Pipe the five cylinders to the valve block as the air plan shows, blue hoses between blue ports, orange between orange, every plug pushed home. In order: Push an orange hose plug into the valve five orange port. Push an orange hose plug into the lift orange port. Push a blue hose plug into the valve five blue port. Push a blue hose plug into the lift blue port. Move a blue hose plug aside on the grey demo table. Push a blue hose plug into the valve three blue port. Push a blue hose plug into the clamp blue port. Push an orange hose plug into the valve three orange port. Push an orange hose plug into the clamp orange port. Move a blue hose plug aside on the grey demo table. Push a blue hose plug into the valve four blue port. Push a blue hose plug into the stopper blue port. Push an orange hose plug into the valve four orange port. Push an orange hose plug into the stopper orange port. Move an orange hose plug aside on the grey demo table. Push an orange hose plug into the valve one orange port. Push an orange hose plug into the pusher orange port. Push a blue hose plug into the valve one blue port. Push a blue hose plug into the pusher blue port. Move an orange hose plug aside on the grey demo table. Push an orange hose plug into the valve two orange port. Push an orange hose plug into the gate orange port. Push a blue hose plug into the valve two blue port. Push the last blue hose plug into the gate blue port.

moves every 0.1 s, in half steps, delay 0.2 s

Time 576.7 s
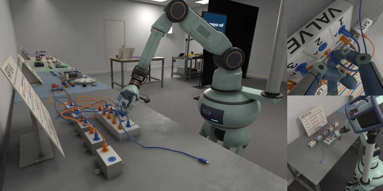C517 R481577430471558424479419446018t500528602i512499643m490497642e542465477

hold
R497508499500498500500
R496516499501498502500
hold
hold
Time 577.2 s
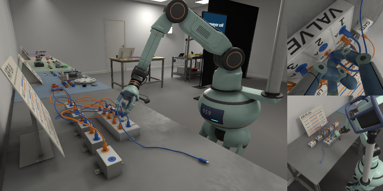C517 R481578430471558424480419445018t500528602i512499643m490497642e542466477

R500500500
hold
hold
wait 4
R502504499
R502508499
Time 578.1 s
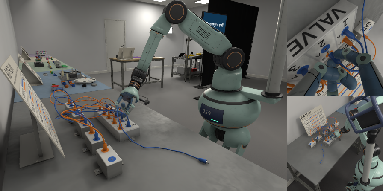C517 R481579430471558424481419445018t500528602i512499643m490497642e541467477

R500512500
R500512500
R500508500
hold
hold
